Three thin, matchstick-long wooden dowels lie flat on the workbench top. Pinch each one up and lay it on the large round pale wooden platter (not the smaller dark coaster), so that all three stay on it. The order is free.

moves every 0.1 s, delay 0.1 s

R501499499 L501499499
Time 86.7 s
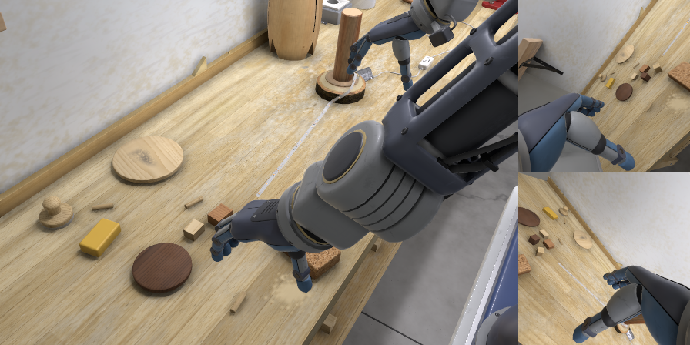C541 R551601426500600500417500555081t513490603i518589604m503590605r489590602e623501376 L504609335500600500583500445081t513510603i518411604m503411605r489410602e578502313

Lm500501500
Li498500500m500516499r500509501
Li496500500m500537488r500536496
Li496500500m501546468r502553473
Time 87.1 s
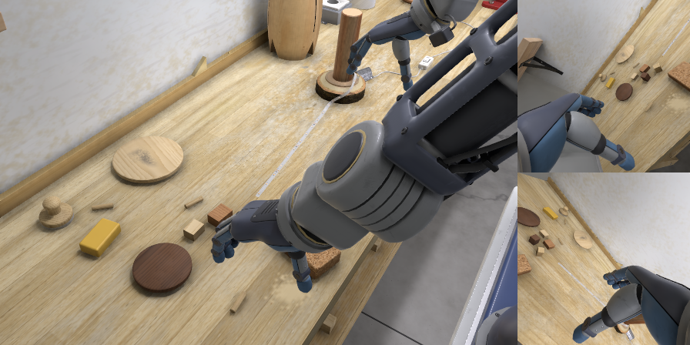C541 R551601426500600500417500555081t513490603i518589604m503590605r489590602e623501376 L504609335500600500583500445081t513510603i517411604m503421605r489416603e578502313

Li497500500m502534463r502543457
Lr502519463
hold
Lm500501494r500501494
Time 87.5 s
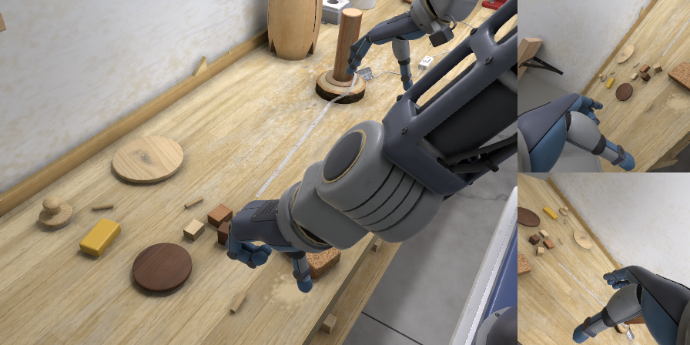C541 R551601426500600500417500555081t513490603i518589604m503590605r489590602e623501376 L504609335500600500583500445061t513511603i513411604m505463567r491467561e578502313

Lt500499500i500501500r500499496
L499504504t500492501i500509500r500499497
L496512509500499500500t500488496i500514493
L494520514t500486490i500515487
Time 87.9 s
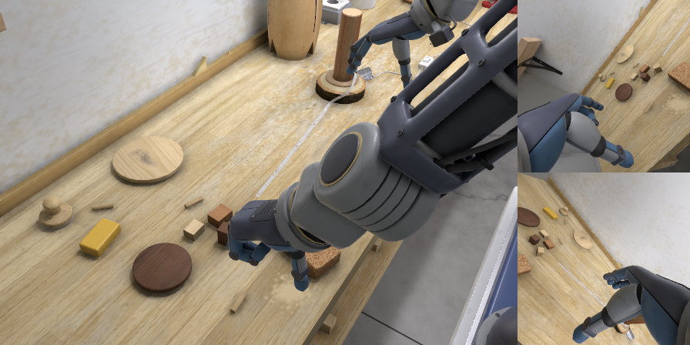C541 R551601426500600500417500555081t513490603i518589604m503590605r489590602e623501376 L504610335500600500583500445056t513508604i513415605m505464563r491466556e576502315

L492527519500499500500t500488487i500511488
L492533521500498500500t500489490i500510494
L492537521500497501500t501489495i501510498
L491538522t501490498i501508500
